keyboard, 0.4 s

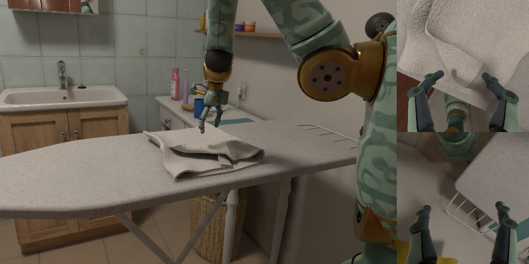R 457 141 787, 0 100 0, -94 0 34, 83, tips 0 -50 96, 0 49 97. L 40 229 707, -6 100 6, 59 -1 81, 51, tips 0 31 97, 0 -30 96. Camera 1195, 2 33 95, 100 -5 0

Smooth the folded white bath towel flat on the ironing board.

L> d3 q1 j1
